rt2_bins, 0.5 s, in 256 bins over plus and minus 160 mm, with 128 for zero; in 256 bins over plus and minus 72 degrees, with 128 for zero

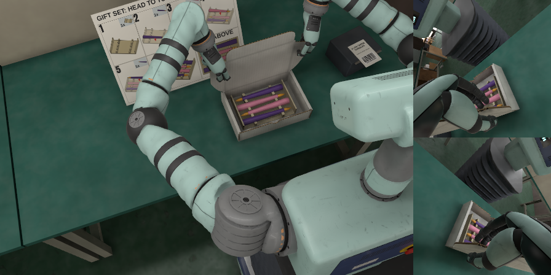R 529 -133 167, 27 10 -96, -89 41 -21, 21, tips 13 22 105, 18 55 106, 4 58 105. L 527 134 169, 27 -10 -96, 89 41 21, 22, tips 12 -22 105, 17 -56 106, 4 -57 105. Base. Camera -75 312 1065, 42 -9 -90, -32 -95 -5

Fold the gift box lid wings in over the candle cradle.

0 128 128 128 128 128 128 246 128 135 128 128 121 128 128 123 128 128 128 128 128 128 128 247 128 122 128 128 135 128 128 134 128 128 128 128
